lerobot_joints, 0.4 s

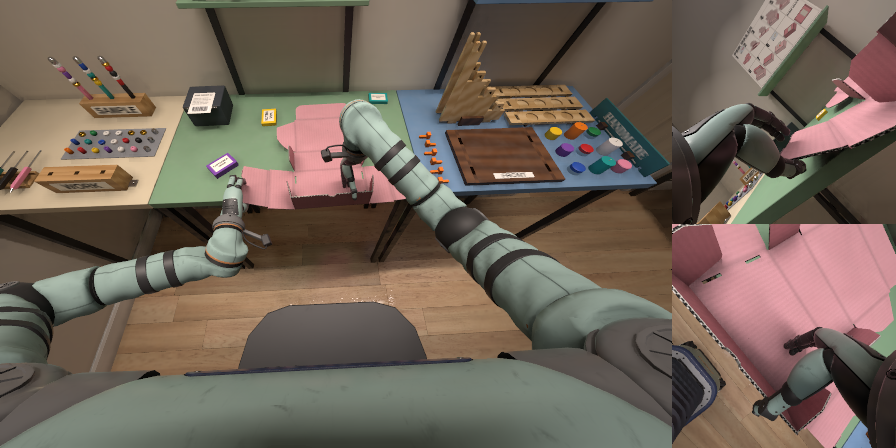R joints 52 13 -30 81 86 -138 86, 482 -60 40, -55 -10 -83, 82 15 -56, 81, tips 13 -7 102, 18 89 104, 3 88 105. L joints 31 57 -66 121 -17 -89 129, 478 225 49, 72 7 -69, -69 -7 -72, 40, tips 12 -12 105, 18 -65 105, 4 -65 106. Torso joints 241. Base. Camera 123 -2 546, 45 -3 -89, -4 -100 1
{"right_j1.pos": 52.3, "right_j2.pos": 12.8, "right_j3.pos": -29.6, "right_j4.pos": 80.9, "right_j5.pos": 85.9, "right_j6.pos": -138.1, "right_j7.pos": 85.8, "right_grip.pos": 100, "right_thumb_x.pos": 13.4, "right_thumb_y.pos": -6.9, "right_thumb_z.pos": 102.4, "right_index_x.pos": 17.8, "right_index_y.pos": 88.6, "right_index_z.pos": 104.4, "right_middle_x.pos": 3.4, "right_middle_y.pos": 88.3, "right_middle_z.pos": 104.8, "left_j1.pos": 30.5, "left_j2.pos": 57.0, "left_j3.pos": -66.2, "left_j4.pos": 120.5, "left_j5.pos": -17.4, "left_j6.pos": -89.0, "left_j7.pos": 129.1, "left_grip.pos": 50, "left_thumb_x.pos": 12.5, "left_thumb_y.pos": -12.5, "left_thumb_z.pos": 104.9, "left_index_x.pos": 17.5, "left_index_y.pos": -65.4, "left_index_z.pos": 105.1, "left_middle_x.pos": 3.8, "left_middle_y.pos": -65.3, "left_middle_z.pos": 105.5, "t1.pos": 240.6, "forward.pos": 0.0, "left.pos": 0.0, "turn_left.pos": 0.0}

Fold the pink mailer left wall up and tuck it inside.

{"right_j1.pos": 52.4, "right_j2.pos": 12.4, "right_j3.pos": -29.5, "right_j4.pos": 78.8, "right_j5.pos": 86.3, "right_j6.pos": -137.7, "right_j7.pos": 84.7, "right_grip.pos": 100, "right_thumb_x.pos": 13.2, "right_thumb_y.pos": -6.6, "right_thumb_z.pos": 102.9, "right_index_x.pos": 17.4, "right_index_y.pos": 89.5, "right_index_z.pos": 104.2, "right_middle_x.pos": 4.4, "right_middle_y.pos": 113.1, "right_middle_z.pos": 97.8, "left_j1.pos": 34.3, "left_j2.pos": 57.2, "left_j3.pos": -63.0, "left_j4.pos": 128.0, "left_j5.pos": -9.0, "left_j6.pos": -92.3, "left_j7.pos": 122.2, "left_grip.pos": 49, "left_thumb_x.pos": 12.5, "left_thumb_y.pos": -12.6, "left_thumb_z.pos": 103.9, "left_index_x.pos": 17.5, "left_index_y.pos": -65.4, "left_index_z.pos": 105.1, "left_middle_x.pos": 3.0, "left_middle_y.pos": -66.2, "left_middle_z.pos": 105.4, "t1.pos": 239.4, "forward.pos": 0.0, "left.pos": -0.2, "turn_left.pos": 0.0}
